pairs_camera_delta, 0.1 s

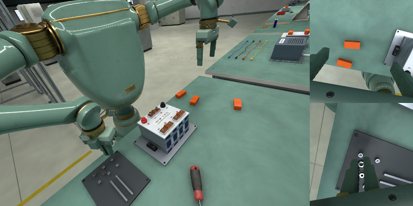R -183 194 544, 15 81 57, 98 -3 -21, 10. L 230 -201 616, 15 81 57, -66 51 -55, 110. Base. Camera 504, -15 -81 -57

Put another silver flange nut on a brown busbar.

R: position x=+7 y=-17 z=-10 rotation rx=-1.4 ry=-7.7 rz=-5.4 grip=-2 | L: position x=+0 y=+0 z=+0
